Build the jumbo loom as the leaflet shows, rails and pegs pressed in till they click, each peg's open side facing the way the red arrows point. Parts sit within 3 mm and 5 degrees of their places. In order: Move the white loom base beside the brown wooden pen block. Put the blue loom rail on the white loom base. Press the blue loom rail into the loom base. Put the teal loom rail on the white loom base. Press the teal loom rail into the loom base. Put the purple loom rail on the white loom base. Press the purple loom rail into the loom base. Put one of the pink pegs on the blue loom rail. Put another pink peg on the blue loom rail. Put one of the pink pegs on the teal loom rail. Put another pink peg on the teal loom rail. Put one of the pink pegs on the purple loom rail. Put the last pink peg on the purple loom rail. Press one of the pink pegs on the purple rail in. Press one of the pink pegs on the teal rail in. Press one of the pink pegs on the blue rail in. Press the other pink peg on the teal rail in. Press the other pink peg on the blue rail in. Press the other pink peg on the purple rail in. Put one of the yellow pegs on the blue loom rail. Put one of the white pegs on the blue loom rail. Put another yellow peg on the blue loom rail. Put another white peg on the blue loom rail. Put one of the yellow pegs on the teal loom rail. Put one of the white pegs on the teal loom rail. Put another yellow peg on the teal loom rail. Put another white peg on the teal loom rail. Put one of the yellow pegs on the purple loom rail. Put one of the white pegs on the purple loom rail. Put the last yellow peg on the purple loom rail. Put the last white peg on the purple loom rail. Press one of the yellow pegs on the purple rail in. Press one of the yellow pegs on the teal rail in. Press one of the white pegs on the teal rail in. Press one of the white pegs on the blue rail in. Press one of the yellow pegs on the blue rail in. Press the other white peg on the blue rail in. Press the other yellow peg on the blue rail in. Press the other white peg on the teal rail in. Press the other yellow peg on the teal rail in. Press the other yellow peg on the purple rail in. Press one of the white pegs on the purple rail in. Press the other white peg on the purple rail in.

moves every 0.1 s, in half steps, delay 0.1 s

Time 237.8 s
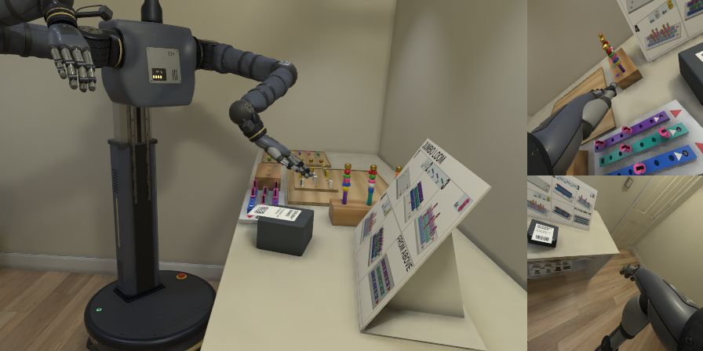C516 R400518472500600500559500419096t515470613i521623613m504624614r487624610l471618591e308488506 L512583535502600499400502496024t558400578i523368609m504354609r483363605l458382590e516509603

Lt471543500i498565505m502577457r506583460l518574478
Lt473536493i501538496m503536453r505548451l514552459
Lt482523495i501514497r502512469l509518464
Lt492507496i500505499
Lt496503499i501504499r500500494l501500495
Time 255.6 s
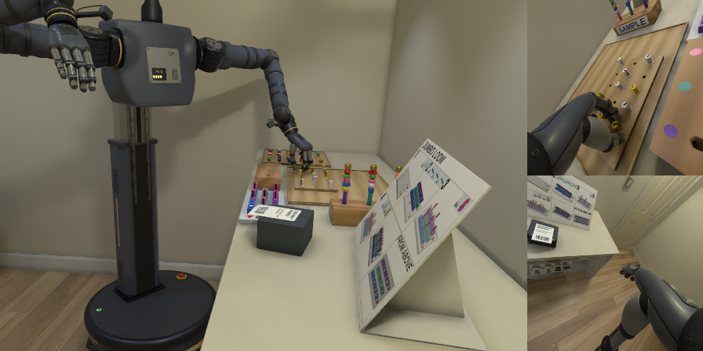C516 R400518472500600500559500419096t515470613i521623613m504624614r487624610l471618591e308488506 L537596630500600500421500561019t515470625i524436625m506436625r490460566l478461560e503495704

Lt500495500i500505500m500504500
Lt500495500i500505500m500504500
Lt500495500i500505500m500504500
Lt500494500i500505500m500505500
Lt500499499i500505500m500499500
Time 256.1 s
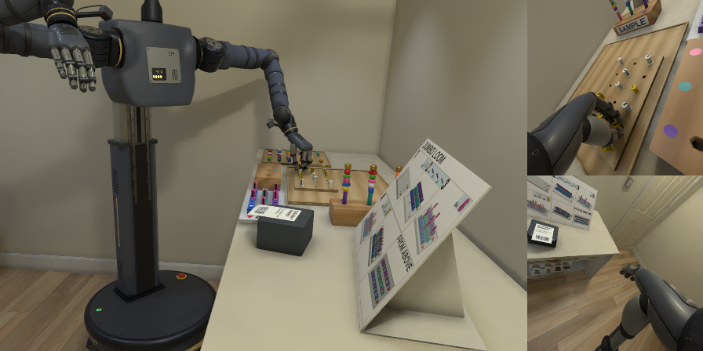C516 R400518472500600500559500419096t515470613i521623613m504624614r487624610l471618591e308488506 L537596630500600500421500561005t515463625i524443626m506441625r490460566l478461560e503495704

L500494503t500494498i499502499m500502499
L500486503t500490496i499502498m500504497r500500498l501500498
L501468502500496500500t501491497m500504498r500500497
L500454500500494500500r500500497l501500497
L493444490500490500500i499503499r500500497
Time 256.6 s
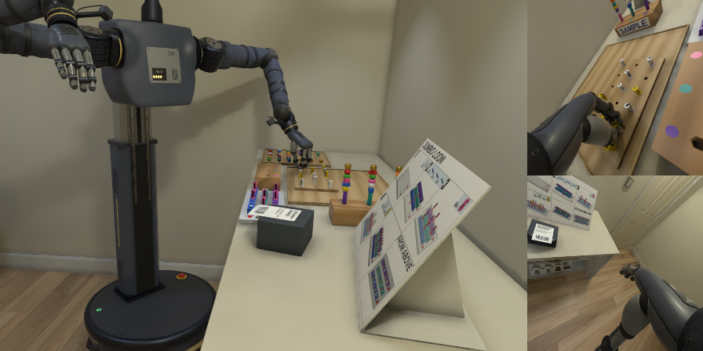C516 R400518472500600500559500419096t515470613i521623613m504624614r487624610l471618591e308488506 L537593630500600500420500560002t515460624i524444625m506441625r490460565l479461558e502493705

L487442477500486500500m500505498r500500497l500500498
L476460455500484500500r500500497l500500498
L463488435500484500500i499504499l500500498
L453500415499484498500t501492498r500499498l500499498
L449500400499482498500t501491498m499506498r500499498
